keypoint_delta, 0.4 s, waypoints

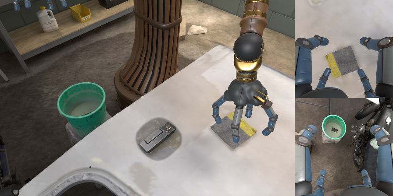R -504 446 975, 3 88 -48, -100 3 -2, 195, tips 0 -110 179, 109 0 179, 0 109 179, -109 0 179. L 311 654 439, 10 93 -35, -57 -24 -79, 135, tips 0 75 179, 72 0 179, 0 -79 177, -83 0 175. Camera 1599, -3 75 66, 100 4 0

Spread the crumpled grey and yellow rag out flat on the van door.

R500500500500500500500500500 L462431541521510507516490504t500500500i502500500m500505502r508500504
